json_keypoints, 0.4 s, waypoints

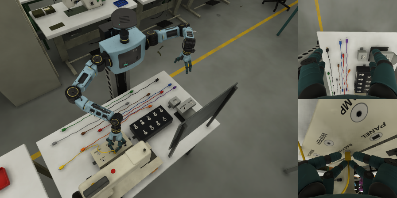R 549 -428 90, 38 -38 -84, 71 70 0, 21, tips 19 -19 109, 19 19 109, -19 11 132, -19 -7 132. L 371 310 276, 0 0 -100, 100 0 0, 112, tips 19 66 131, 19 -66 131, -19 -66 131, -19 66 131. Base. Camera 969 -558 1306, -41 38 -83, 61 79 6
{"right": {"points": [503.5, -382.2, 191.3, 534.7, -442.7, 90.3, 564.0, -413.5, 90.4], "thumb": [18.6, -18.7, 108.7], "index": [18.6, 18.9, 109.3], "middle": [-18.6, 11.3, 131.7], "ring": [-18.6, -6.8, 131.9]}, "left": {"points": [371.4, 309.9, 396.0, 436.9, 309.5, 275.8, 305.2, 309.7, 276.2], "thumb": [18.6, 66.1, 131.0], "index": [18.6, -66.1, 131.0], "middle": [-18.6, -66.1, 131.0], "ring": [-18.6, 66.1, 131.0]}, "base": [0.0, 0.0, 0.000]}

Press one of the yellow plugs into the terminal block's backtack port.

{"right": {"points": [503.5, -384.3, 185.2, 534.0, -444.1, 83.7, 563.4, -414.9, 83.7], "thumb": [18.6, -18.8, 108.8], "index": [18.6, 18.9, 109.4], "middle": [-18.6, 3.7, 128.9], "ring": [-18.6, -1.0, 130.0]}, "left": {"points": [372.3, 309.5, 395.9, 437.7, 309.2, 275.7, 306.0, 309.3, 276.1]}, "base": [0.2, 0.1, 0.000]}
